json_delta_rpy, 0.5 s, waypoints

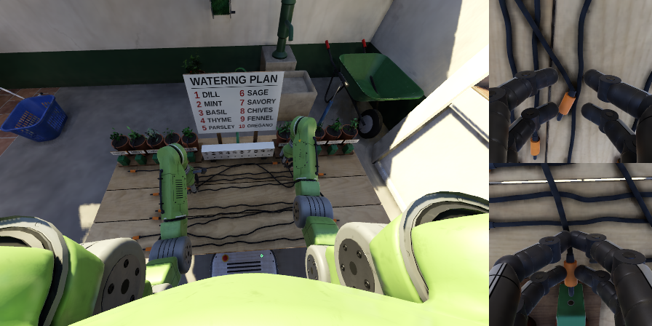R 524 -251 60, 0 0 -100, 0 100 0, 0, tips 19 -4 147, 18 5 148, -18 11 147, -18 -12 147. L 431 220 46, 0 -2 -100, -100 -9 0, 22, tips 18 19 146, 18 -19 147, -18 -19 146, -18 19 146. Base. Camera 102 -4 763, 53 -3 -85, -6 -100 0

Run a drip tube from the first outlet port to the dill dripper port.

{"right": {"position": {"x": 0.3, "y": 0.0, "z": -0.1}, "thumb": {"thumb_x": 0.0, "thumb_y": 8.2, "thumb_z": -3.6}, "index": {"index_x": 0.0, "index_y": -13.1, "index_z": -6.1}, "middle": {"middle_x": 0.0, "middle_y": -10.1, "middle_z": -4.2}, "ring": {"ring_x": 0.0, "ring_y": 10.0, "ring_z": -4.3}}, "left": {"rotation": {"roll": 0.0, "pitch": 0.0, "yaw": -0.1}, "thumb": {"thumb_x": 0.0, "thumb_y": 0.1, "thumb_z": 0.0}, "index": {"index_x": 0.0, "index_y": -0.1, "index_z": 0.0}, "middle": {"middle_x": 0.0, "middle_y": -0.1, "middle_z": 0.0}, "ring": {"ring_x": 0.0, "ring_y": 0.1, "ring_z": 0.0}}}
